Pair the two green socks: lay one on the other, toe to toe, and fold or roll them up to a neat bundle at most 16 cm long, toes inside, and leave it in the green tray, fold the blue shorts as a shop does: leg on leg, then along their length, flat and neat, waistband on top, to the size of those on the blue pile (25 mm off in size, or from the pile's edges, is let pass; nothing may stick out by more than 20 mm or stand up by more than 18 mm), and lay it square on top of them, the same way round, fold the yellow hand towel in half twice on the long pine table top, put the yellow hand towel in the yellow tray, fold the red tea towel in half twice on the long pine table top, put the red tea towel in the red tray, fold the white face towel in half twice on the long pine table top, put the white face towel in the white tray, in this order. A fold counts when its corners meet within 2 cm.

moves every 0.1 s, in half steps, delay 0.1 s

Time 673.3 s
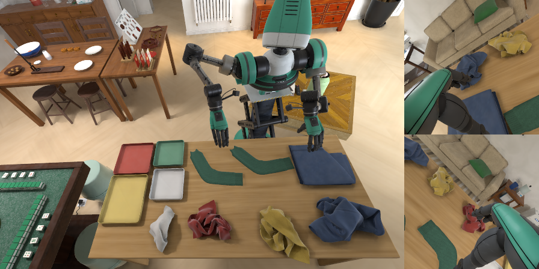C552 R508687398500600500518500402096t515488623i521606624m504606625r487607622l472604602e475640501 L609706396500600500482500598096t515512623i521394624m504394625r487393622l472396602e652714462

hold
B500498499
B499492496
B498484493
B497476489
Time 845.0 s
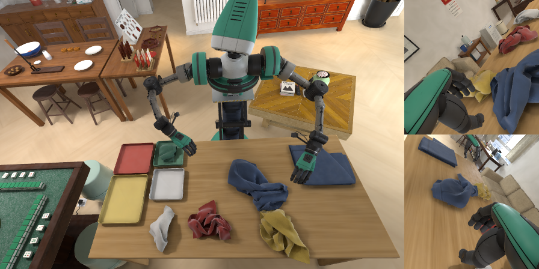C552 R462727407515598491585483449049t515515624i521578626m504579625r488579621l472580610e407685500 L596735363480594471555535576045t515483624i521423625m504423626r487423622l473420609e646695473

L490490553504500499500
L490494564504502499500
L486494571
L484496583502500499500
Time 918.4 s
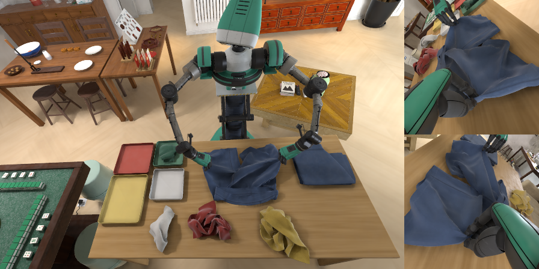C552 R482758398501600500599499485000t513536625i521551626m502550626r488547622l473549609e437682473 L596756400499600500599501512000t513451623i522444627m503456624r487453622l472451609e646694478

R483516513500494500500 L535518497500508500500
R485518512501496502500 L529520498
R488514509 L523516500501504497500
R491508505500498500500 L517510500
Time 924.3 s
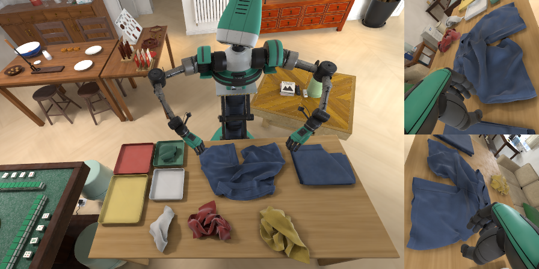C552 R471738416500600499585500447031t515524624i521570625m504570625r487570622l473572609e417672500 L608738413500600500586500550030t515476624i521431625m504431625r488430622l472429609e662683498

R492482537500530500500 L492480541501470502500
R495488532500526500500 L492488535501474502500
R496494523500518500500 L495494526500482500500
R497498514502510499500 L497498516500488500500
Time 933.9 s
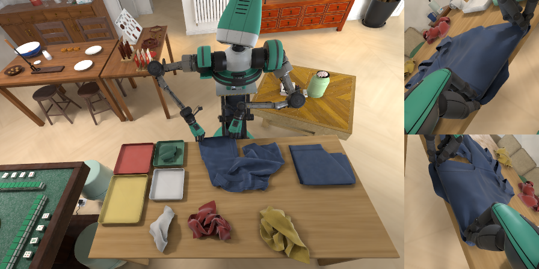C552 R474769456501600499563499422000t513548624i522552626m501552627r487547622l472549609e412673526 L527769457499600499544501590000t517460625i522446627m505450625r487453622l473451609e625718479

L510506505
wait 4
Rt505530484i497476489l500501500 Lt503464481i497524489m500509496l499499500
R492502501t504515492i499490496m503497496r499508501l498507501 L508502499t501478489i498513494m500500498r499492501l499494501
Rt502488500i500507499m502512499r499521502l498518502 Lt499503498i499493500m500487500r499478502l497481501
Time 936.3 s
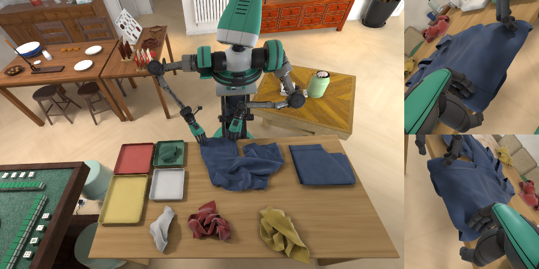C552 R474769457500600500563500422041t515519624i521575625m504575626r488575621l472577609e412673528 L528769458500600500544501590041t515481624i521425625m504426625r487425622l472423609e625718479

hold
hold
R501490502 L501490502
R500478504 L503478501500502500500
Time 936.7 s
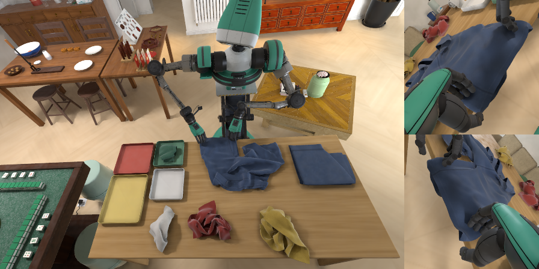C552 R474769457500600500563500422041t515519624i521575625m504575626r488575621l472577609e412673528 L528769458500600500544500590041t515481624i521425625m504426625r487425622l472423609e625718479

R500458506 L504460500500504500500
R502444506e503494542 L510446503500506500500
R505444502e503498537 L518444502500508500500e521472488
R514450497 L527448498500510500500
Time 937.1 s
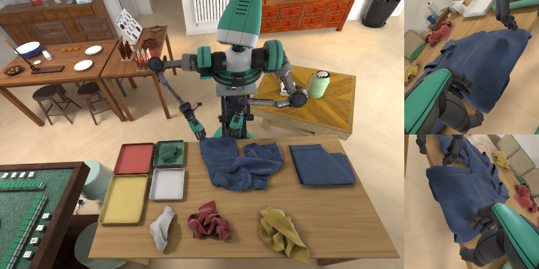C552 R474760458500600499563500422041t515519624i521574625m504575626r488575621l472577609e412672534 L530760458499600499547501588041t515481624i521425625m504426625r487425622l472423609e627716478

R533456490500502500500 L546454491500510500500
R554466484502504499500 L563466487502508499500
R576470474500506500500 L581470478502508499500
R589474469500506500500 L592474472500508500500
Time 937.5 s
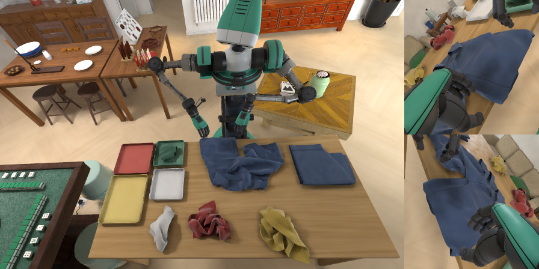C552 R482751456500600500561500421041t515519624i521574625m504575626r488575621l472577609e412672533 L540751456500600500552501585041t515481624i521425625m504426625r487425622l472423609e637708479

R596480466500506500500 L597480468500508500500
R598484465500508500500 L596486471500508500500
R593490468500508500500 L588490473500508500500
R588494472500506500500e543506386 L579494477500508500500
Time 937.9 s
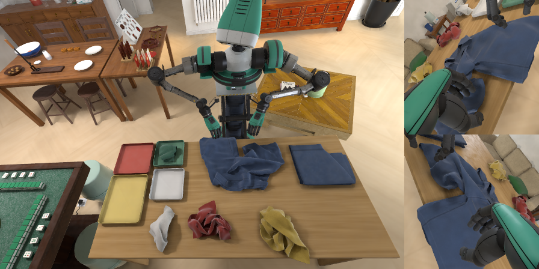C552 R502747448500600500557500418041t515519624i521574625m504575626r488575621l472577609e414674509 L561747450500600499558501582041t515481624i521425625m504426625r487425622l472423609e656695491

R583498476497506499500e550506398 L574498476502506499500
R581500476497506499500 L573502477502506499500
R581500478500506500500 L571504480500508500500
R581502478500506500500 L568506481500508500500
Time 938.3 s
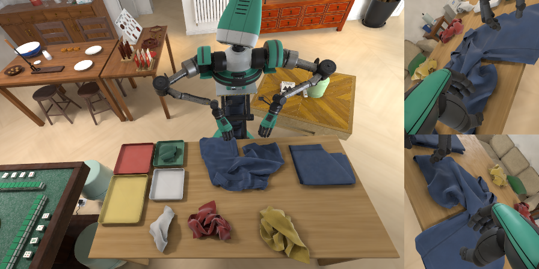C552 R520747443500600500554500416041t515519624i521574625m504575626r488575621l472577609e425676486 L576747445500600500562500579041t515481624i521425625m504426625r487425622l472423609e664684503

R581506476499506498500 L566508482500508500500
R581510476499504498500e572516437 L564510483500506500500
R571510478498504501500e570512446 L556510485500506500500
R559510482498504501500e558512461 L546510487
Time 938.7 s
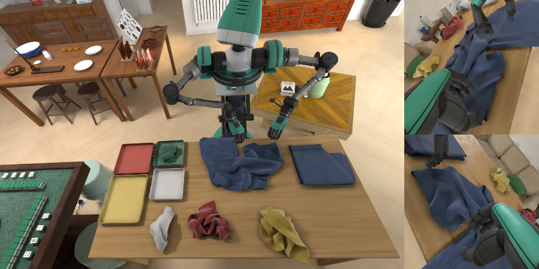C552 R537749438500600500551500414041t515519624i521574625m504575626r488575621l472577609e440680471 L590749441500600500566500575041t515481624i521425625m504426625r487425622l472423609e668677512

R541508489 L531508493500504500500
R523506493 L518506496
R509502497 L506504500
R502500499
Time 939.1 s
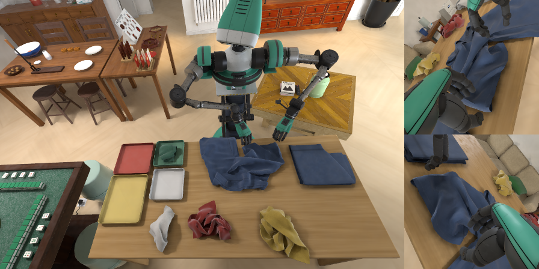C552 R545750435500600500549500413041t515519624i521574625m504575626r488575621l472577609e449682465 L596750439500600500568501573041t515481624i521425625m504426625r487425622l472423609e668675515

hold
hold
R500504500t500497500i500503500m500503500r500503500l500503500 L499504498t500503500i500498500m500497500r500497500l500497500
R499512498 L499510498
R500522496 L499522496
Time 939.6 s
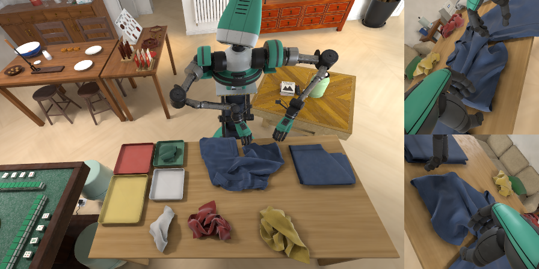C552 R545751435500600499549500413041t515519624i521575625m504575626r488575621l472577609e449682465 L596751439500600500568500573041t515481624i521425625m504425625r487425622l472423609e668675515

R500532496 L499532496
R500542494 L498540494
R498548494 L498548494
R499550492e509520501 L498552494
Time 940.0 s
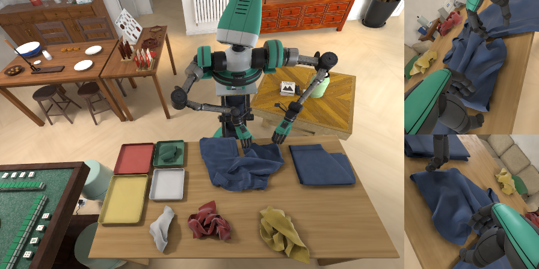C552 R545757434500600500549500413046t515516624i521577625m504578626r488577621l472580609e451686465 L596757438500600500568500573046t515484624i521423625m504423625r487422622l472421609e667678512

R500550494e511520500 L498552494
R500544496e509520501 L500544494
R499538496e507520502 L500536496
R499524496 L499524498
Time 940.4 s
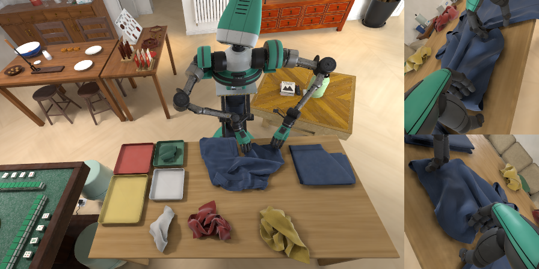C552 R545768433500600500549500413046t515516624i521577625m504578626r488577621l472580609e453691465 L596768437500600500568500573046t515484624i521423625m504423625r487422622l472421609e666683508

R499514498 L499514498
R499506498
L500502500
Li500499500
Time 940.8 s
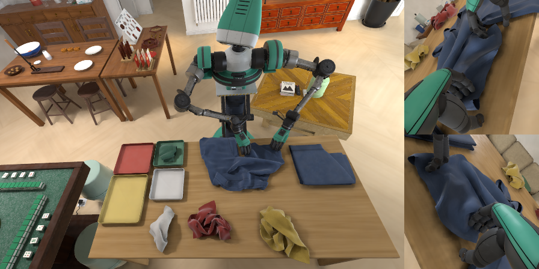C552 R545772432500600499549500413046t515516624i521577625m504577625r488577621l472580609e453692465 L595772437500600500568501573046t515484624i521424625m504423625r487422622l472421609e665685507

hold
Rt500504500i500498500m500497500r500497500l500496500 Lt500497500i500502500m500502500r500503500l500504500
Rt500506500i500495500m500495500r500495500l500494500 Lt500495500i500504500m500504500r500505500l500506500
Rl500494500 L500500500m500504500r500505500l500506500
Rt500505500i500496500m500495500r500495500l500494500 Lt500496500i500504500m500504500r500505500l500506500
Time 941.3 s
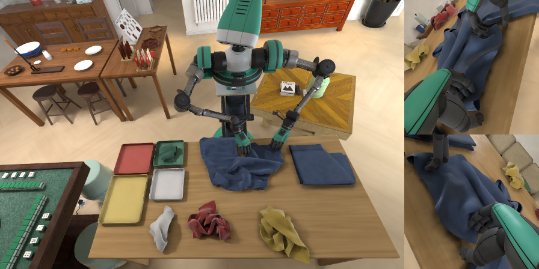C552 R545772432500600499549499413039t515520624i521574625m504574625r488574621l472575609e453693465 L595772437500600499568501573040t515481624i521426625m504425625r487426622l472425609e665685507

Rt500504500i500496500m500495500r500495500l500494500 Lt500496500i500504500m500504500r500506500l500506500
Rt500504500i500496500m500495500r500495500l500495500 Lm500504500r500506500l500505500
Rt500504500i500496500m500495500r500495500l500495500 Lt500496500i500504500m500504500r500506500l500505500
Rt500504500i500496500m500495500r500495500l500495500 Lt500496500m500504500r500506500l500505500
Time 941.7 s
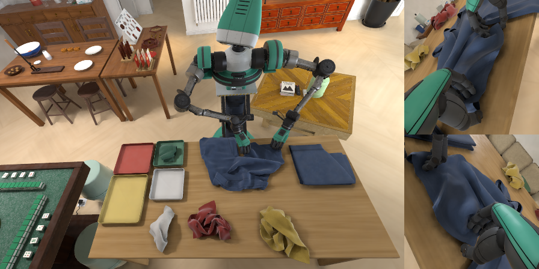C552 R545772432500600499549499413030t515525624i521570625m504569625r488568621l472569609e453693465 L595772437500600500568501573032t515477624i521430625m504430625r487432622l472432609e665685507

Rt500504500i500496500m500495500r500495500l500495500 Lt500496500i500503500m500504500r500506500l500505500
R500500500t500505500i500496500m500495500r500495500l500495500 L499500498t500496500i500504500m500504500r500506500l500505500
R502500499i500496500m500495500r500495500l500495500 L497500497t500496500m500504500r500506500l500505500
R503502497t500504500i500496500m500495500r500495500l500495500 L497500497t500496500i500504500m500504500r500506500l500505500
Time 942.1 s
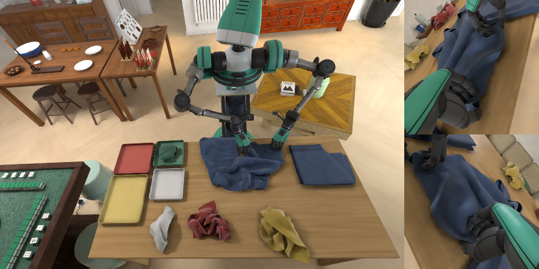C552 R545772432500600499549499413020t515530625i521565625m504563625r488563622l472563609e453693465 L595772436500600500568501573024t515472624i521434625m504435625r487439622l472438609e665685507

R502502495t500505500i500495500m500495500r500495500l500495500 L497502497t500496500i500504500m500504500r500506500l501505500
R503500497i500496500m500495500r500495500l500495500 L496502495t499496500m500504500r500506500l501505500e498498490
R503502497t499505500i500496500m500495500r500495500l500495500 L496502495t499496500i500504500m500504500r500506499l500505500
R502502495t499506500i500495500m500495500r500495500l501495500 Lt500495500i500503500m500504500r500506499l500505500
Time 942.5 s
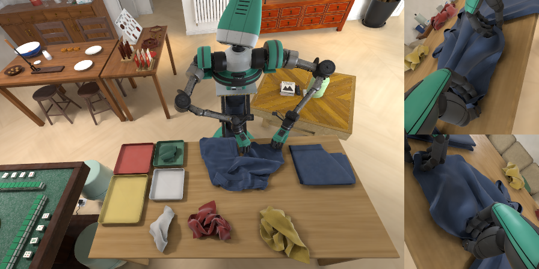C552 R546772431500600499549499413010t516534625i521560625m504558625r488557622l472556609e454693465 L594772435500600499568501573014t515468624i521438625m504440625r487446622l473444609e665685506

Rm500495500r500495500l501495500 L497500499t500495500i500503501m500504501r500506500l500505500
Rt500507499i500495500m500495500r500494500l501495500 Lt500495500i500503501m500504501l500505500
R499502498t500508499i500495500m500495500r500494500l500496500 L499502498t500494500i500504500m500505500
Ri500495500m500494500r500495499 Lt500494500i500506500m500506500
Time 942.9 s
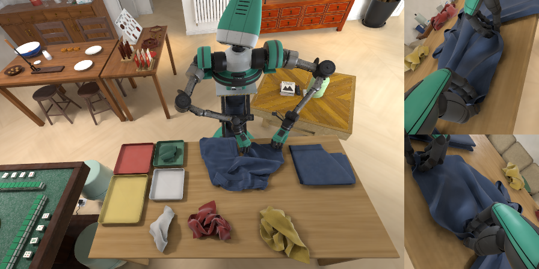C552 R546771430500600499549499413001t515538625i521556626m504553626r488551622l473550609e454693465 L594771435500600499568501573007t515464625i521442626m504444626r487452622l472450609e665685505

Rt500504499i500494499m500494499 Lt500493500i500507500m500506500
Rt500503499i500493499m500498499 L500502500t500492499m500506499
Rt500506498i500496499m500497499 Lt500491499i500508498m500507499
Rt502520493i499491496m501494497 Lt501487496i500508497m500505498
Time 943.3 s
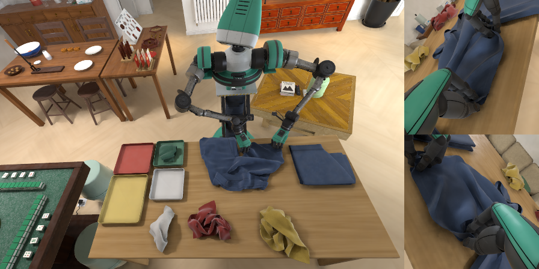C552 R546771430500600499549499413000t515536626i521552626m504551626r487548622l472549609e455693464 L594771435500600499568501573001t514462626i521446627m504448627r487453622l472451609e665686505

Rt503533486i498485493m501491495 Lt503474490i499515494m501508496
Rt505541479i498481490m501488493 Lt505459481i497523490m501513493
Lt505456479i497524489m501514493
hold
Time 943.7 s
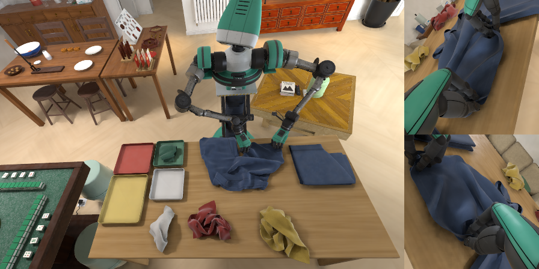C552 R546771430500600499549499413000t514538625i519552626m503551626r487548622l472549609e455693464 L594771435500600499568501573000t515461626i522448626m502448626r487453622l472451609e665686505

R499500503m502488494 L503502501
R498498505 L502500506
R497490510 L503494509
R499482513t504538480i498480491 L507486514
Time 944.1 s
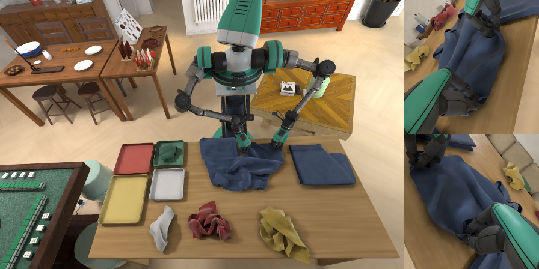C552 R546771431500600499549500413000t516540625i521552626m501551626r488547621l472549609e454693465 L594771435500600499568501573000t515460626i522447626m506447628r487453622l472451609e665685506

R499476520 L513478517
R496474525 L514474520
R498478529i498478490e493488503 L515478522
R498486529e494492502 L517486523
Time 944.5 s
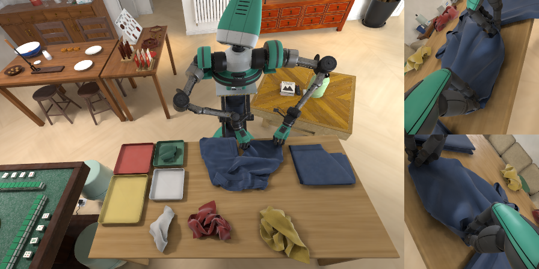C552 R545766435500600499549499413000t515543624i521554626m502548625r488547621l472549609e452691465 L597767439500600499568501573000t515460626i522447626m506447628r487453622l472451609e667682510

R500494530e496500501 L518494525
R502502533e499508503 L519502527
R504504535e503510501 L519504527500498500500
R507506536e507512502 L521506528502496499500
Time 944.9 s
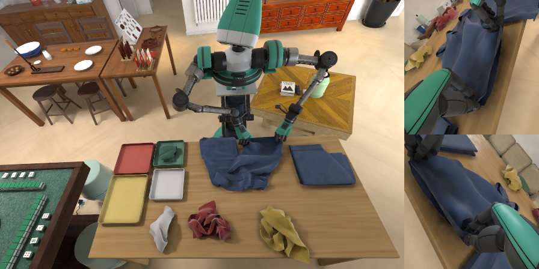C552 R546765442500600499549499413000t516544624i522554627m502548625r488547621l472549609e451691466 L601765444500600499568501573000t515460626i522447626m506447628r487453622l472451609e668677515

R510508537e509514501 L519506529502496499500
R510508537 L521506526500496500500
R509510535 L518508525m499516491
R507510536 L516508526
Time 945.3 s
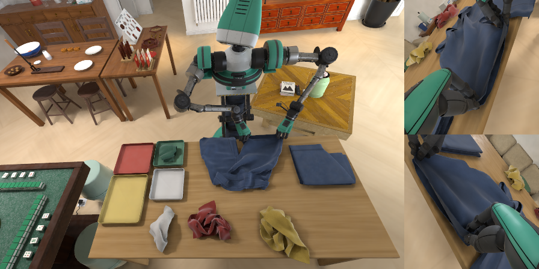C552 R548767450500600499549499413000t516544624i522555627m502548625r488547621l472549609e453694466 L604767450499600499566501575000t515458626i522447626m506446628r487453622l472451609e669674520

R504508533 L513508523
R502508527 L511508519
R501506521 L509508512m504513494
R499504513 L507506508
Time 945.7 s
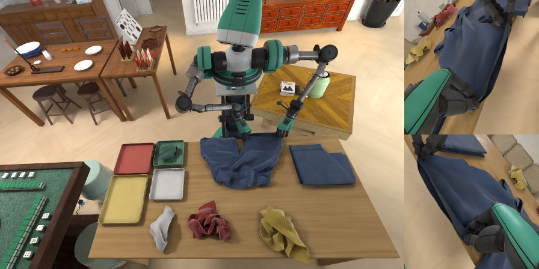C552 R549768456500600499549499413000t516544624i522555627m502548625r488547621l472549609e454697467 L606768455499600500566501575000t515457626i522447627m501450626r487453622l472451609e669671523

R496504508 Li497525488
R497502503
hold
hold
hold
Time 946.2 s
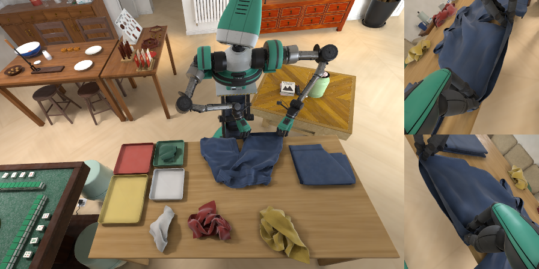C552 R550769457500600499549499413000t516544624i522555627m502548625r488547621l472549609e455698467 L606769456499600500566501575000t515457626i522447627m501451627r487453622l472451609e669671523

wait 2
Rt502526486i497482492m502495496r499504501l499504501 Lt504469485i498519492m503507495r500496500l499496501
Rt500503496i499501498m501509500r499511501l498514502 Lt501493496i499501498m502493499r499485501l498487502
Rt499480500i500515500m501523501r498524502l499521501 Lt500517499i500485500m502480499r500477500l500475501
Rt499474501i503517499m501524501r499525501l500522500 Lt500526500i501480499m501481500r499478500
Rt498471502i502518499m502519500r501516499l501513499 Lt500528499i501480498m501484499r501486499l502488499
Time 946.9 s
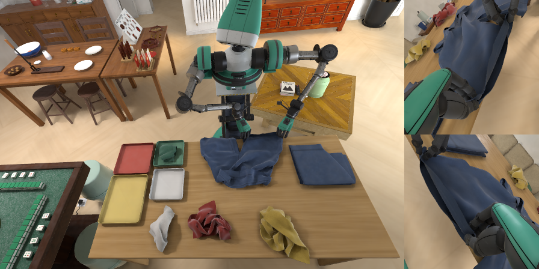C552 R549769457500600499549500413010t516538623i520563626m503562626r486563623l471565611e455698467 L607769455499600500566501575008t515462624i521440626m503439626r487436623l471434611e669671523

Rt500486501i501508499r502507498l502508499 Lt500515499i500489498m501490499r501492499l501494498
Rt500496500i500502499m501502499l501504499 Lt500503499i500497499m500495499l501496499
hold
Li500501501
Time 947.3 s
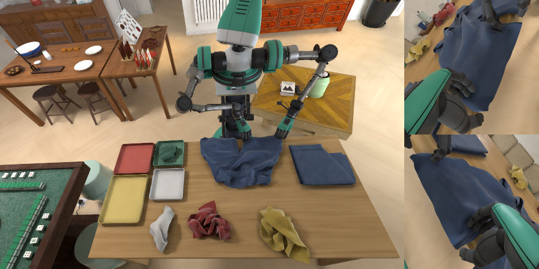C552 R549769457500600500549500413042t515518624i521575625m504575625r488575621l472576610e455698467 L607769455499600500566501575042t515482624i521425625m504426625r488425621l472424609e669671523

R500500500t500501500
hold
R500502500
R502502499 L498502501
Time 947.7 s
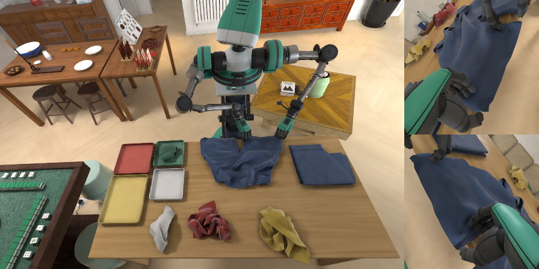C552 R549769457500600499549500413040t515519624i521574625m504574625r488575621l472577609e455698467 L607769455499600500566501575041t515481624i521425625m504426625r488425621l473423609e669671523

hold
R502500499 L500502500
R503500501
hold
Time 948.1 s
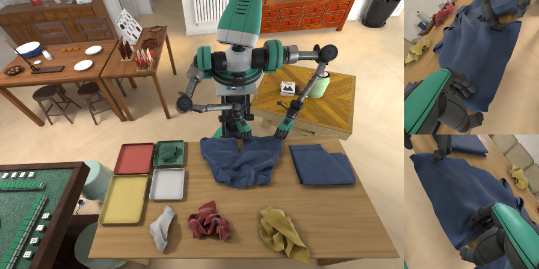C552 R550769457500600500549500413040t515519624i521574625m504574625r488575621l472577609e455698467 L607769455499600500566501575041t515481624i521425625m504426625r488425621l473423609e669671523

L498500501
R500500500
hold
hold
R499490503e500490496 L501490502
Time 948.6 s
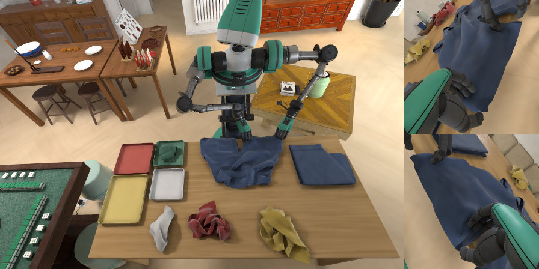C552 R550769457500600500549500413040t515519624i521574625m504574625r488575621l472577609e455699467 L606769455499600500566501575041t515481624i521425625m504426625r488425621l473423609e669671523

R499478503e498484494 L501478502
R499460503500498500500e493478494 L501460502500502500500
R498446501500496500500e489472493 L501446502500504500500
R490440497500492500500e479462495 L499438496500508500500
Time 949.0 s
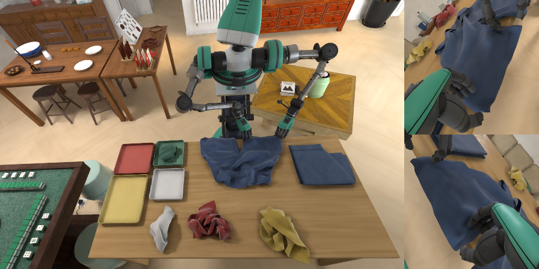C552 R550765458500600499550499413040t515519624i521574625m504574625r488575621l472577609e455696466 L607765456500600500566501575041t515481624i521425625m504426625r488425621l473423609e669669525

R483438489500488500500 L494438485500512500500
R468440471500482500500 L484440463500514500500
R453444455502478499500 L474444441502514499500
R440450441503476501500 L467450423502516499500
